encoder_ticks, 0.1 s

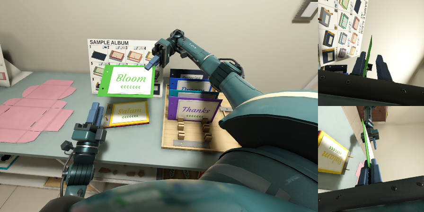R joints 69 46 -47 49 -45 111 -10, 512 -296 234, -23 92 -31, -29 24 93, 3. L joints 5 2 -34 103 -27 7 -57, 485 -62 164, 72 -58 37, -29 23 93, 26. Torso joints 354. Base. Head -36 44. Camera 96 -48 486, 58 -42 -70, -59 -81 0
2829,2572,1508,2600,1538,3314,1934,3,2107,2071,1658,3221,1744,2122,1395,26,354,0,0,2048,1639,2549

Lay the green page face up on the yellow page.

2829,2571,1508,2599,1538,3315,1934,0,2116,2064,1656,3210,1786,2122,1351,20,354,0,0,2048,1640,2549
